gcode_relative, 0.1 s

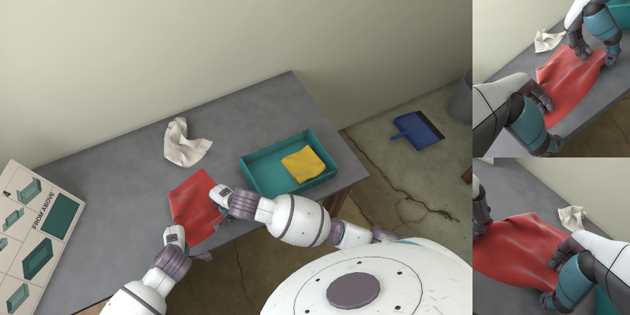R 620 -57 761, -3 0 -100, 100 5 -3, 52, tips 21 21 153, 30 94 154, 6 94 154. L 571 132 761, -2 1 -100, -97 22 3, 53, tips 21 -22 153, 30 -94 154, 6 -95 154. Base. Camera 112 144 2007, 46 -24 -85, -51 -86 -4

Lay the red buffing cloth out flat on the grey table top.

T1 G91 G1 X-5.3 Y-0.1 Z0.4 A0.0 B0.0 C0.0 S52.1
T2 G91 G1 X0.0 Y0.0 Z0.0 A0.0 B0.0 C0.0 S53.7
